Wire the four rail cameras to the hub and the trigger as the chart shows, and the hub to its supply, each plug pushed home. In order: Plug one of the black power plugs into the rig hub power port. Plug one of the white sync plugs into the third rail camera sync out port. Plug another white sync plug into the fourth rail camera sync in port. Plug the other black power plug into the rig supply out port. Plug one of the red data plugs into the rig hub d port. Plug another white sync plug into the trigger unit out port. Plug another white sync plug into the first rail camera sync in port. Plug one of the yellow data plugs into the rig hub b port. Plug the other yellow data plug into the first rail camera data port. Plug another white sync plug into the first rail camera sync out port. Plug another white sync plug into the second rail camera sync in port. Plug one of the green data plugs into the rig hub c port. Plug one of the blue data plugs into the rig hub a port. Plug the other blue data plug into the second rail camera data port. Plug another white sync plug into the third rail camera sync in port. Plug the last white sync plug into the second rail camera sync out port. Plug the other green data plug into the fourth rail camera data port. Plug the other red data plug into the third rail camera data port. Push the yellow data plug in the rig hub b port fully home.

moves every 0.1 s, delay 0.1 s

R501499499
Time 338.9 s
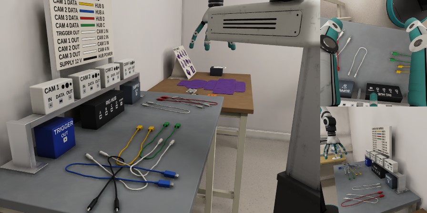C517 R554523539500600500412500453158t500410647i585472647m553573647r447573647l415472647e575388471

R496503488500504500500t500504500i496501500m498497500r502497500l504501500
R489509471500510500500t500505500i495502500m497496500r503496500l505502500
R481514453501516499500t500508500m495494500r505494500
R474517441501521499500t500504500i496501500m497497500r503497500l504501500
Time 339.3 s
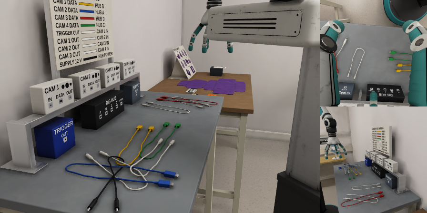C517 R550526531500600500408500462155t500415647i581474647m550569647r450569647l419474647e574387469

R471519435500523500500t500505500i494502500m497496500r503496500l506502500
R472520434500524500500t500506500i491503500m498496500r502496500l509503500
R474522436500524499500t500509500i490503500m496494500r504494500l510503500
R474522438499523500500t500508500i491503500m495493500r505493500l509503500
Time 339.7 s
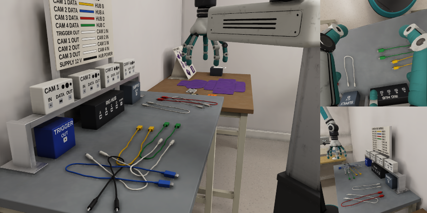C517 R538535504502600501400502496141t500422647i573476647m546564647r454564647l427476647e567385461

R472522437499523500500t500507500i491503500m494492500r506492500l509503500
R470522436499524500500t500505500i496501500m494492500r506492500l504501500
R468522435499524500500t500506500i495502500m494491500r506491500l505502500
R467522435499523500500t500506500i496501500m495493500r505493500l504501500
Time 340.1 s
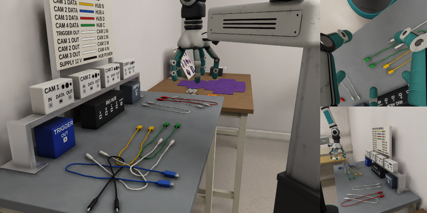C517 R525544477504600500405504530120t500431647i564479647m540554647r460554647l436479647e555387455

R469522436499522500500t500507500i493502500m494492500r506492500l507502500
R471522438498521500500t500507500i491503500m497497500r503497500l509503500
R472521439498520501500t500508500i490504500m497496500r503496500l510504500
R471521439498518501500t500507500i490504500m497496500r503496500l510504500
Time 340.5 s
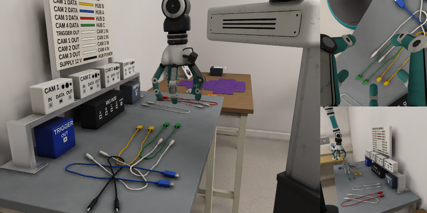C517 R512554450505600499419505559102t500440647i556482647m534547647r466547647l444482647e538393445

R470520439498517500500t500507500i490503500m495493500r505493500l510503500
R471518440498517500500i495501500m497496500r503496500l505501500
R471518442498517500500t500506500i495501500m497496500r503496500l505501500
R469518444498517500500t500505500i495502500m497495500r503496500l505502500
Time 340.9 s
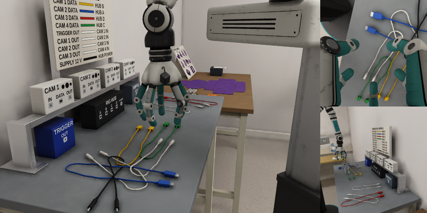C517 R499563424505600497437506578088t500447647i547485647m530542647r470542647l453485647e526401429

R467518444498517501500t500506500i495502500r503495500l505502500
R468518444498517501500t500506500i495502500m497495500r503495500l505502500
R470521444498517500500t500506500i494502500m496495500r503495500l506502500
R471525445498517500500t500506500i494502500m496495500r504495500l506502500
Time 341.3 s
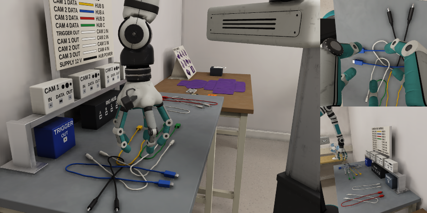C517 R486571400504600494459507591075t500455647i541487647m527537647r473537647l459487647e518411414

R476531453498516500500t500506500i494502500m496495500r504495500l506502500
R483536464498513501500t500506500i495502500m496495500r504495500l505502500
R490534477499509501500t500506500i494502500m496495500r504495500l506502500
R495525489499505501500t500506500m496495500r504495500
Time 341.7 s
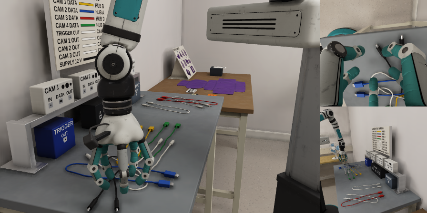C517 R477585382503600493479508597060t500462647i535489647m522531647r477531647l465489647e512426402

R497515496499503501500t500504499i494502498m497495498r503495498l506502498
R498508499t500506498i492503497m495493497r505493497l508502497
R499504500t500501500i500499500m500499500r501499500l500499500
Ri503499501l497499501
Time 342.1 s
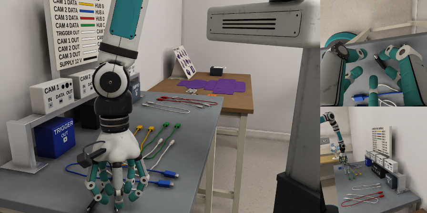C517 R476591379502600492483508598045t500469646i527491645m518524645r482524645l473491645e510434399

hold
hold
Rm500501500
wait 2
R502498501
hold
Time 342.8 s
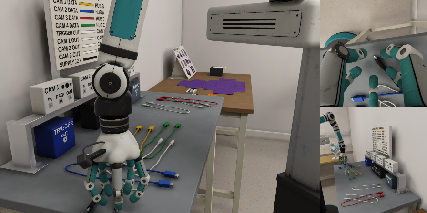C517 R476592379502600492483508598049t500468647i531490646m519526647r481526647l469490646e510434399

hold
R500500502t500501500r500499500
R496504508t500504500i497501500m498497500r502497500l503501500
R494508513500501500500t500505500i494502500m497496500r503496500l506502500
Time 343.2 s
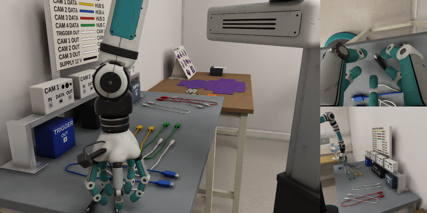C517 R476592380502600492483508598048t500468647i531490646m519526647r481525647l469490646e510434399

R495511512t500505500i495501500m497496500r503496500l504501500
R497512507t500505500i495501500m497496500r503496500l505502500
R499509503t500505500i495502500m497496500r503496500l505502500
R500505501m497496500
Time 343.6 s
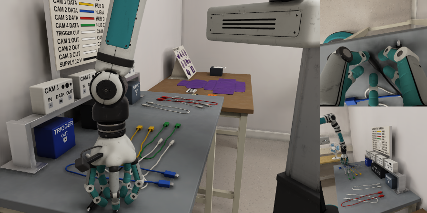C517 R473597384502600492484508598036t500475647i525491647m516522647r485521647l474492647e507438402

R500501499i498501499m499498499r502498499l502500499
R501501498t500501499r501499499
R502501498t500500499i499500500m500499500r500499500l501500500
R501501499t500500501
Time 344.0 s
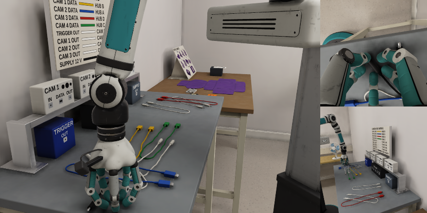C517 R473598383502600492484508598030t500478646i522493646m514519646r487518646l478492646e507440401

R501501499t500499500i501500500m500501500l499500500
Rt500501500i500500499m499500500r501499500l500500499
Rt500499500i499500500r500501500l501500500
Ri499500501
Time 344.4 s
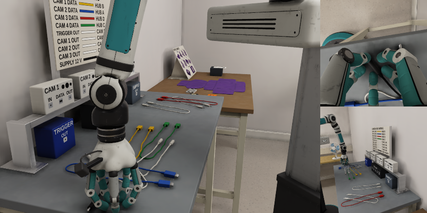C517 R473598383502600492484508598029t500478646i522493646m514519646r487518646l478493646e507440401

hold
hold
hold
hold
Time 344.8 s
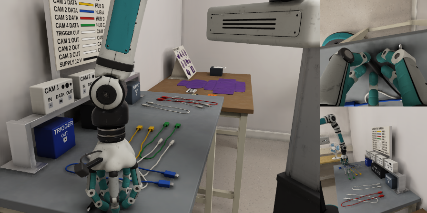C517 R473598383502600492484508598030t500477646i521493647m513519646r487518646l479493646e507440401

Ri499500500m501500501
hold
R501500500t500501500i498501499m500499500r501499500l501501500
R501500499
R501501498
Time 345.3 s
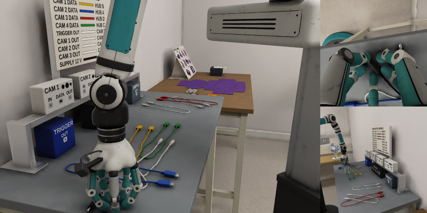C517 R473598383502600492484508598030t500477646i521493647m513518646r487518646l479493646e507440401

hold
Ri499500500
Rm499499500
R501500500
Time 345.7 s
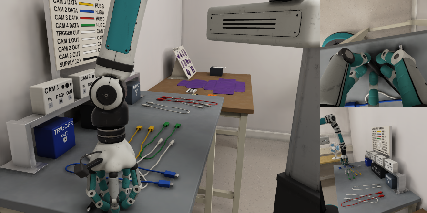C517 R473598383502600492484508598028t500478646i519494646m513518646r487518646l480493646e507440400

R501499501497500499500t500501500
R502497501494500499500
R501497502492500499500
R500498502491500499500
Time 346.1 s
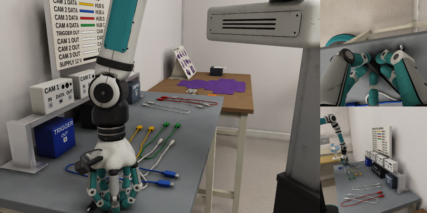C517 R474598383503599487484513598027t500478646i519494646m513517646r487517646l480494646e506440402

R500498502490500498500
R500498502490500498500
R500498503486500498500
R501499504482500497500
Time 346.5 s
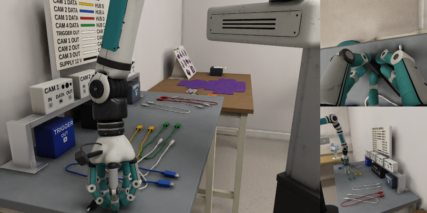C517 R473597383506596473484528595027t500479646i519494646m513517646r487517646l480494646e504441408

R501498505481500497500
R500498505480500497500
R500498504480500497500
R500498504482500498500
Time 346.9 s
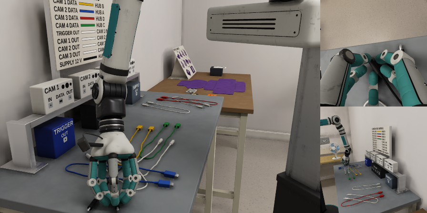C517 R473596384510584447487554583027t500479646i519494646m513517646r487517646l480494646e501446419

R500498502488500499500
R501499501
hold
hold
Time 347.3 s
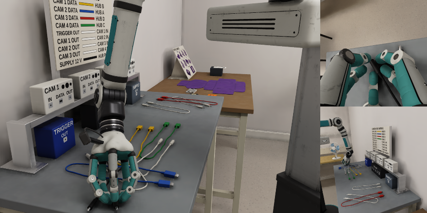C517 R473596384511576435487566574027t500479646i519494646m513517646r487517646l480494646e499452426

hold
hold
R502499499
R502500499
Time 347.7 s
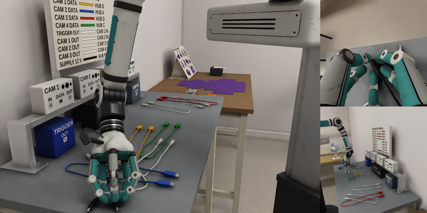C517 R473596384511576435487565575027t500479646i519494646m513517646r487517646l480494646e499452426

hold
hold
hold
hold
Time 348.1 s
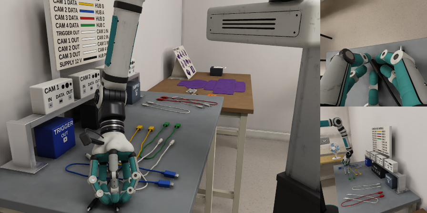C517 R473596384511576435487565575027t500479646i519494646m513517646r487517646l480494646e499452426

R501498501t500503499i496502498m497497498r503496498l505501498
R501498503t500504498i494502497m496495497r504495497l506502497
R501497503t500504497i493502496m496494496r505494496l507502496
R501495503t500503498m496495497
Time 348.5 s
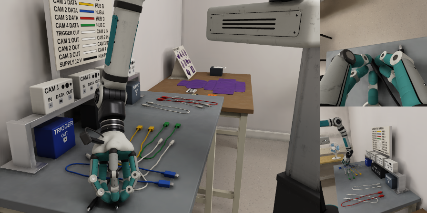C517 R473596385511576436487565575021t500482645i515495644m512514645r488514645l484495644e499452426

R501492502t500503499i496501499m495496498r505496498l504501499
R501490500t500502500i498501500
R500489499
R500490500
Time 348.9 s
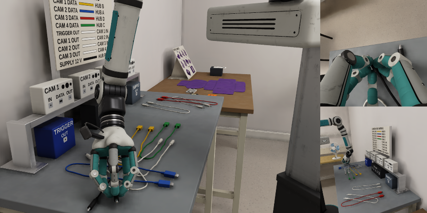C517 R473593385511576435487565575016t500485644i511496643m511511644r488511644l488496643e500449427

R501494500
hold
hold
hold
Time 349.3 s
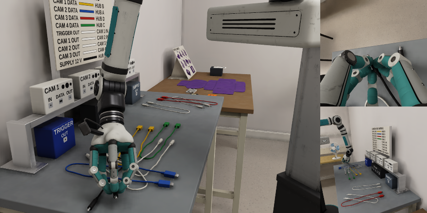C517 R473591385511576436487565575016t500485644i511496643m511511644r488511644l489496643e500447427

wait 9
R503485510500503500500t500501499i498501499m495497497r506497497l502501499
R504470520500507500500t500505497i493502496m492493494r509493494l506503496
R503461529500510500500t500505497i492503495m491492493r509492493l507503495
R502459534500511500500
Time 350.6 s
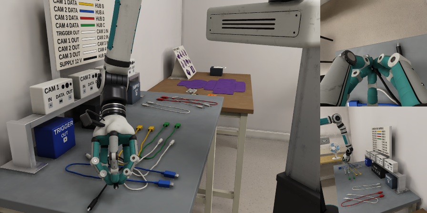C517 R473585389508576435491565575014t500486643i509497642m512510644r489510644l490496642e502441430

R499458539500513500500
R497459542500514499500
R497463545500515499500
R497466547500515500500
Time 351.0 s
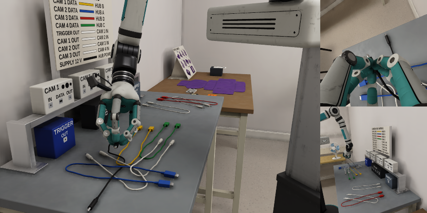C517 R472567406495576435506565575012t500487642i508497641m511509643r489509643l492497641e510424442

R497468548500516500500
R497468547500516500500
R496467545500516500500
R496466544500516500500
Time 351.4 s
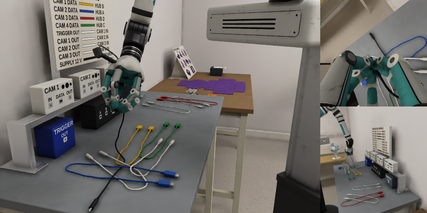C517 R470553427480575438524566572012t500487642i508497641m511509643r489509643l492497641e520412453

R497466544500516500500
R497466544500516500500
R497466544500516500500
R497467544501516499500
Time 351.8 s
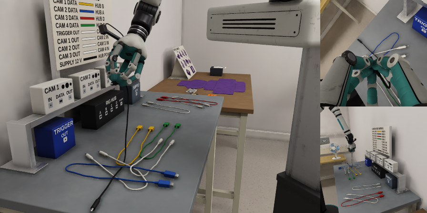C517 R467539446465575444540566564012t500487642i508497641m511509643r489509643l492497641e532402459

R497468544501517499500
R497468544500517500500
R498467543500518500500
R497466541501518500500
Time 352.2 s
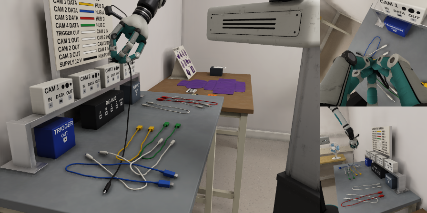C517 R465525466453576455555565552012t500487642i508497641m511509643r489509643l492497641e543395460

R498465540501518499500
R499465541501519499500
R499466539501519499500
R499467536501519499500
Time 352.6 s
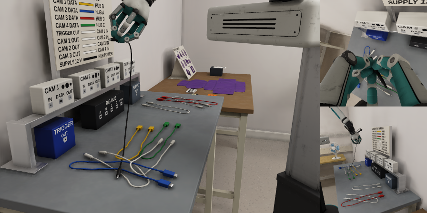C517 R464511484443577470568564535012t500487642i508497641m511509643r489509643l492497641e553389458

R498469535501518499500
R498470536501518500500
R496472535501517500500
R496474531500516499500
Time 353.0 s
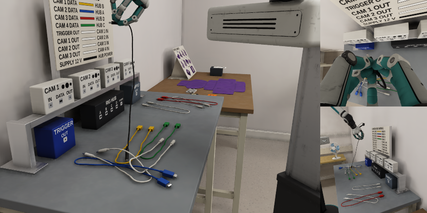C517 R462497501438577487576563516012t500487642i508497641m511509643r489509643l492497641e559385455

R498483519500510499500
hold
hold
hold
